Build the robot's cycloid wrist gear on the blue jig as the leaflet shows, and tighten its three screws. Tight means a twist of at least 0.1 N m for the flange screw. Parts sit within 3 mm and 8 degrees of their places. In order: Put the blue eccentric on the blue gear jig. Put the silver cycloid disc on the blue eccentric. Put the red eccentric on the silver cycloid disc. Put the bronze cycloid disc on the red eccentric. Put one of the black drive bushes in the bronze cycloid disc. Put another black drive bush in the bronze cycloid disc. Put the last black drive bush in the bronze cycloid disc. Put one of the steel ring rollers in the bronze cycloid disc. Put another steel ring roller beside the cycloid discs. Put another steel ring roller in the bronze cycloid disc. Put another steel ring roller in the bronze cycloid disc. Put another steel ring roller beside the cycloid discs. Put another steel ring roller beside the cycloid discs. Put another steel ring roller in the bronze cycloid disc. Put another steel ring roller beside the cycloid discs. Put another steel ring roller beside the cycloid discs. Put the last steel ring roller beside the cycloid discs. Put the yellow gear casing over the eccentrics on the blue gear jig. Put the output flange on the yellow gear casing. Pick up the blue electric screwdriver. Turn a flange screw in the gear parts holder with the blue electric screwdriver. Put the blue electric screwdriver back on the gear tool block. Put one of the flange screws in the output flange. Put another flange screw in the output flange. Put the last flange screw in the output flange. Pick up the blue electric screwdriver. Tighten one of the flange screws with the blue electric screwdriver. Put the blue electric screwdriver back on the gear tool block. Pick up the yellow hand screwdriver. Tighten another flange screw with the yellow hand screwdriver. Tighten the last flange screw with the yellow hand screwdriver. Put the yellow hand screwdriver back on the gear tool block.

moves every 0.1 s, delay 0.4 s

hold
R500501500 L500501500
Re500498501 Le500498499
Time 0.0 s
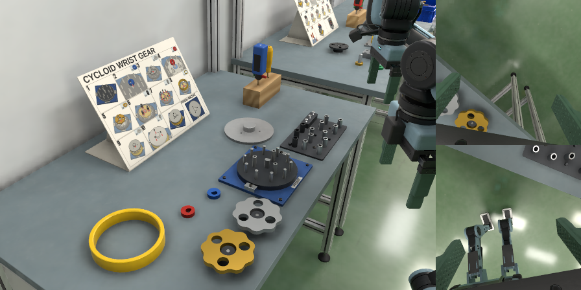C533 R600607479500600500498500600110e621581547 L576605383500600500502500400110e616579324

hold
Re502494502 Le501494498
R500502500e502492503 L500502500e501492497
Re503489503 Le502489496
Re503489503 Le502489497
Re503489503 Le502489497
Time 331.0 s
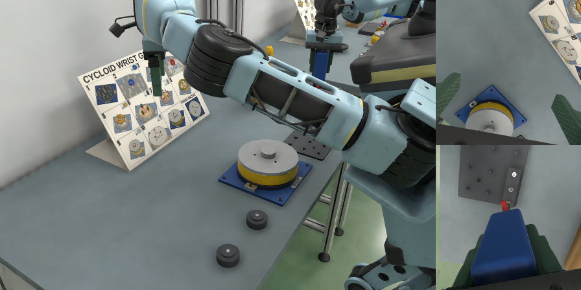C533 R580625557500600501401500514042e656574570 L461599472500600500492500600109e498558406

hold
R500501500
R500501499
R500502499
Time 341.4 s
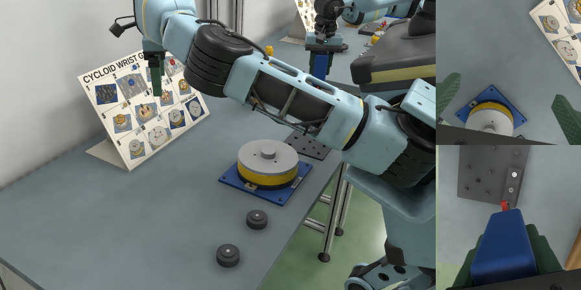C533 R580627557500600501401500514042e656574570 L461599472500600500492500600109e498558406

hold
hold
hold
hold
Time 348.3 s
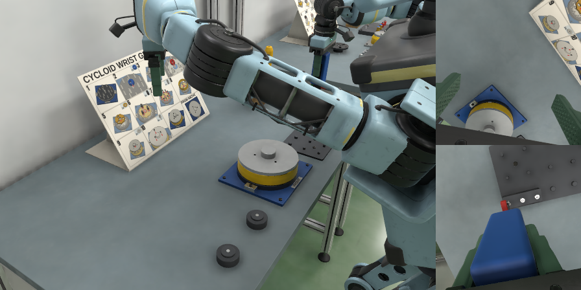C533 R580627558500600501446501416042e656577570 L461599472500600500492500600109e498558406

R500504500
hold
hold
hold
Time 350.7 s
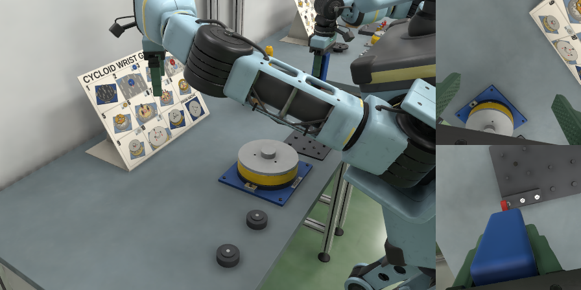C533 R580627557500600501446501416042e656577570 L461599472500600500492500600109e498558406

hold
hold
hold
hold
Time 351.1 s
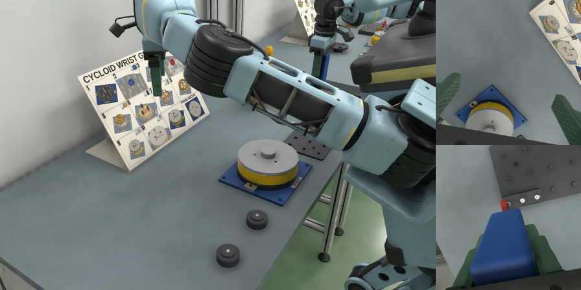C533 R580627557500600501446501416042e656577570 L461599472500600500492500600109e498558406

hold
hold
hold
hold
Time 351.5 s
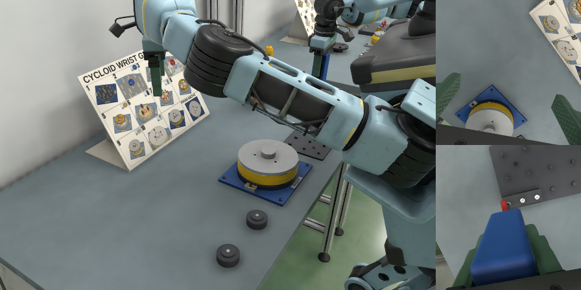C533 R580627557500600501446501416042e656577570 L461599472500600500492500600109e498558406

hold
hold
hold
hold
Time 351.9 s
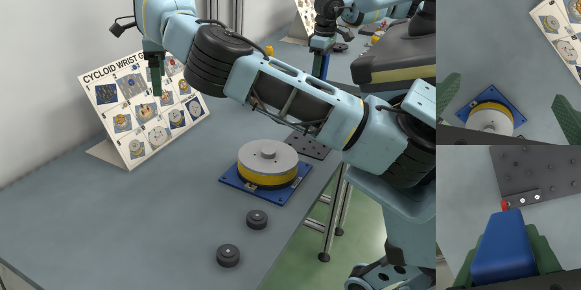C533 R580627557500600501446501416042e656577570 L461599472500600500492500600109e498558406

hold
hold
hold
hold
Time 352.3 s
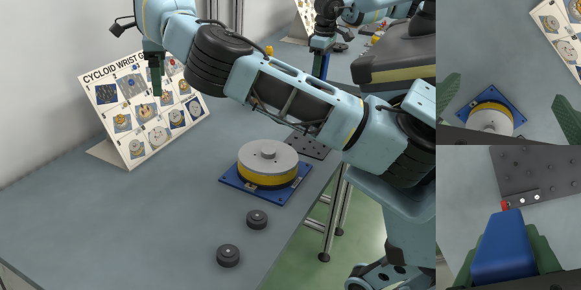C533 R580627557500600501446501416042e656577570 L461599472500600500492500600109e498558406

hold
hold
hold
hold
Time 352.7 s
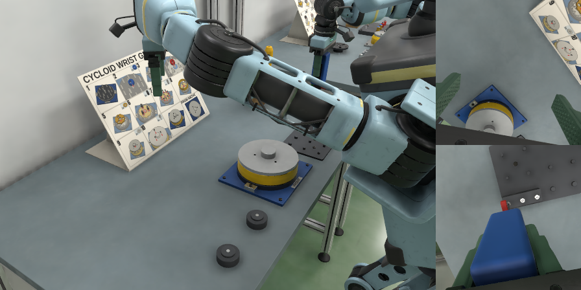C533 R580627557500600501446501416042e656577570 L461599472500600500492500600109e498558406

hold
hold
hold
hold
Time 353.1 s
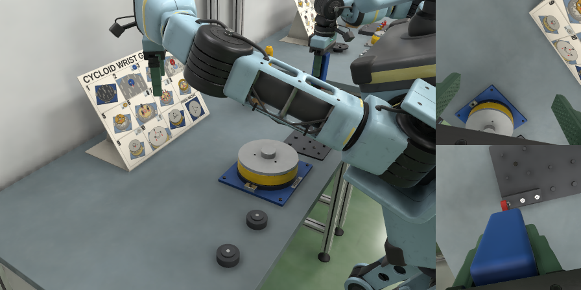C533 R580627557500600501446501416042e656577570 L461599472500600500492500600109e498558406

hold
hold
hold
hold
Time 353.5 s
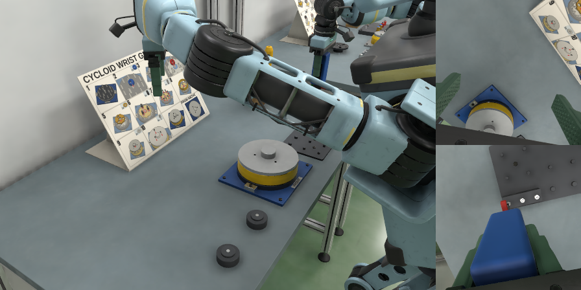C533 R580627557500600501446501416042e656577570 L461599472500600500492500600109e498558406

hold
hold
hold
hold
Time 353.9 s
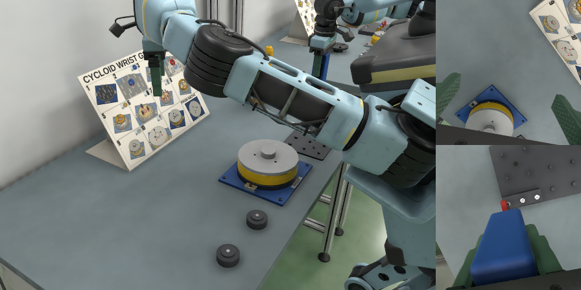C533 R580627557500600501446501416042e656577570 L461599472500600500492500600109e498558406

hold
hold
hold
hold
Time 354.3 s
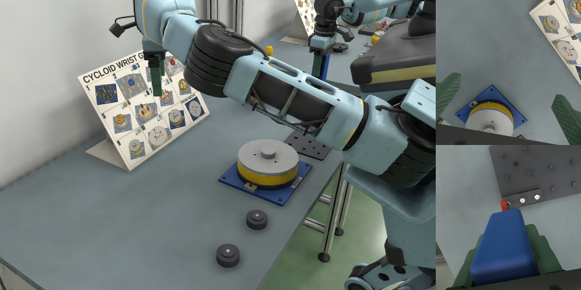C533 R580627557500600501446501416042e656577570 L461599472500600500492500600109e498558406

hold
hold
hold
hold
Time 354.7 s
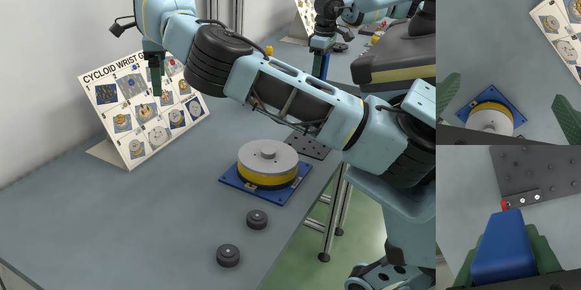C533 R580627557500600501446501416042e656577570 L461599472500600500492500600109e498558406

hold
hold
hold
hold
